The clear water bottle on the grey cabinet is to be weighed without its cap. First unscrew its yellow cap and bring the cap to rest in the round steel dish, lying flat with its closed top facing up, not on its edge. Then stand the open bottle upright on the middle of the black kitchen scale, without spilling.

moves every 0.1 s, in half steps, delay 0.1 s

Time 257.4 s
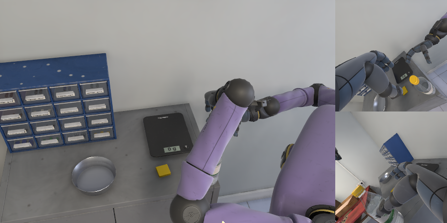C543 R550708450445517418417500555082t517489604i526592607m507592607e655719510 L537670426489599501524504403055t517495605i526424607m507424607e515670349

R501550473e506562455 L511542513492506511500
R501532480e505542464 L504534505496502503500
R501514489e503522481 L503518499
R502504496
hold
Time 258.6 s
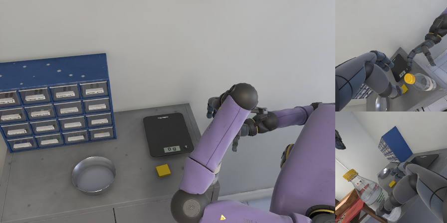C543 R550718445445517418417500556082t517489604i526592607m507592607e657734500 L539678428481598495520499402055t517495605i526424607m507424607e516672353

hold
R497498485e490514485
R488498471e478532465
R477500454e463548442
R470502438e453556423
R469504443e456546425
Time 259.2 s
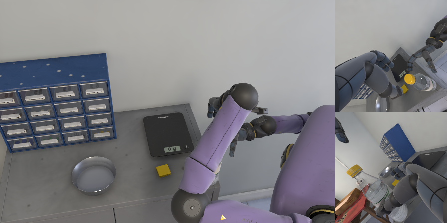C543 R546718438445517418417500556082t517489604i526592607m507592607e653741492 L539678428481598495520499402055t517495605i526424607m507424607e516672353

R474504455e466528445
R481504467e473514465
R488502476e482508479
R495500488e490504490
R500498496e496500498
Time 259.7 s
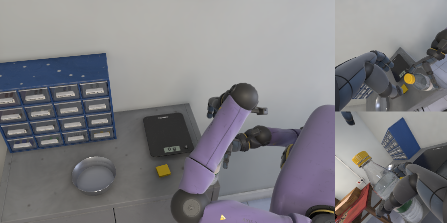C543 R540719428445517418417500556082t517489604i526592607m507592607e644748479 L539678428482598495520499402055t517495605i526424607m507424607e516672353

Re499498502
Rt500504501i500495500m500495500
hold
Rt500504501i500495500m500495500
Rt500507501i500495500m500495500
Rt500506500i500495500m500495500
Rt500505500i500495500m500495500
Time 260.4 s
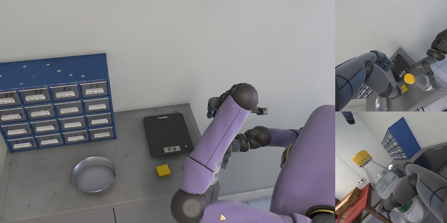C543 R540720428445517418417500556075t517495606i526586607m507586607e644748478 L539678428482598495520499402055t517495605i526424607m507424607e516672353

Rt500503500i500495500m500495500
Rt500505500i500495500m500495500
Rt500505500i500495500m500495500
Rt500504500i500495500m500495500
Rt500499500i500495500m500499500
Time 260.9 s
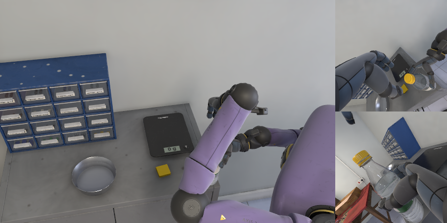C543 R540720428445517418417500556059t517503606i526578607m507578607e644748478 L539678428482598495520499402055t517495605i526424607m507424607e516672353

Rt500510500i500494500m500497500
Rt501531496i500480497m500490499
Rt504549487i500468491m500482497
Rt505552483i500464488m500480496
Rt505551480i500462486m500477495
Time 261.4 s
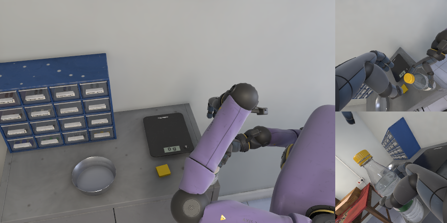C543 R540720428445517418417500556052t517507606i526575606m507575606e644748478 L539678428481598495520499402055t517495605i526424607m507424607e516672353

Ri500462486
Rt504550480m500477495
hold
hold
hold
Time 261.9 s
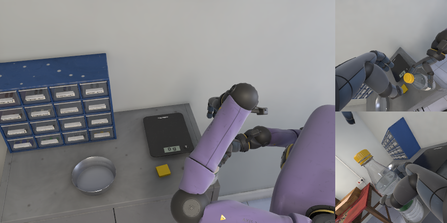C543 R540720428445517418417500556051t517508606i526575606m507575606e644748478 L539678428482598495520499402055t517495605i526424607m507424607e516672353

hold
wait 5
R503492499
R503486499
R501480498
R501480498
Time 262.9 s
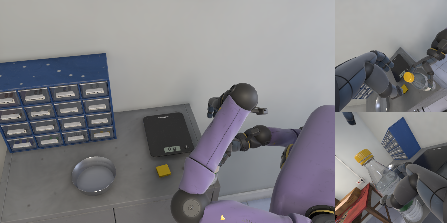C543 R540719428445518418417501556051t517508606i526575606m507575606e644748478 L539678428482598495520499402055t517495605i526424607m507424607e516672353

R503486499
R503490499
hold
hold
L504508500t500496500i500504500m500504500
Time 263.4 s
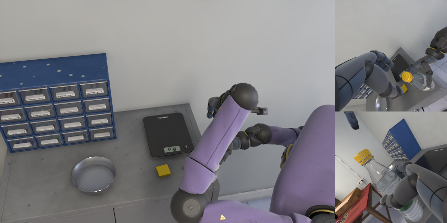C543 R540717428445517418417500556051t517508606i526575606m507575606e643748479 L539678428481598495520499402055t517495605i526424607m507424607e516672353

L508522502t500486500i500509499m500505500
L509540505t500497500i500503500m500503500
L511550506
L509544505
L506536501
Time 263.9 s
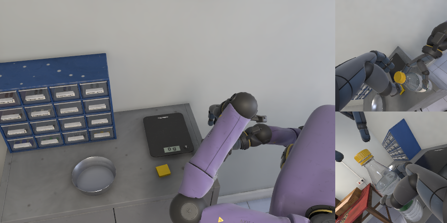C543 R540717428445517418417500556051t517508606i526575606m507575606e642748479 L540688429482598495520499402046t517490605i526428607m507428607e516677353

L504526500
L503518499
L501508498
hold
hold
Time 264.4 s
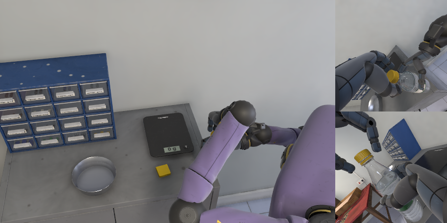C543 R540717428445517418417500556051t517508606i526575606m507575606e642748479 L541694430481598495520499402047t517491605i526428607m507428607e515681352

hold
Lt500495500i500505500m500505500
hold
Li500505500m500505500
Lt500496500i500505500m500505500
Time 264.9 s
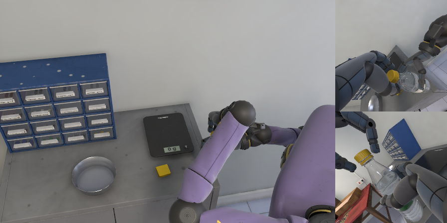C543 R540717428445517418417500556051t517508606i526575606m507575606e643748479 L541694430482598495520499402039t517487605i526432607m507432607e515682352

Lt500496500i500505500m500505500
Li500505500m500505500
Lt500496500i500505500m500505500
Li500505500m500505500
Lt500496500i500506500m500501500
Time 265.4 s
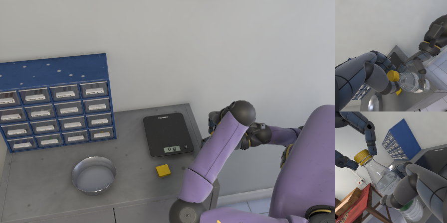C543 R540717428445517418417500556051t516508606i526575606m507575606e643748479 L541694430482598495520499402028t517483605i526439607m507439607e515681352

Lt500501500i500506500m500499500
Lt500491498i500507497m500504498
R503496499 Lt503471491i500520491m500511496
Lt505456478i500530483m500517492
Lt506454474i500532481m500518492
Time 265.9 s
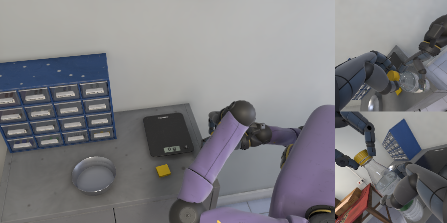C543 R540716428445517418417500556051t516508606i526575606m507575606e643748479 L541694430482598495520499402023t517481605i526442606m507442606e515681352

Lt507454474i500533480m500520492
hold
hold
hold
hold
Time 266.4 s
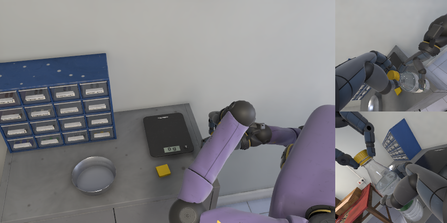C543 R540717428445517418417500555051t516508606i526575606m507575606e643748479 L541694430482598495519499402022t517480605i526443606m507443606e515682352

hold
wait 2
L503496499502492501500
L503496499502486501500
L503498499500484500500
L503498499499484502500
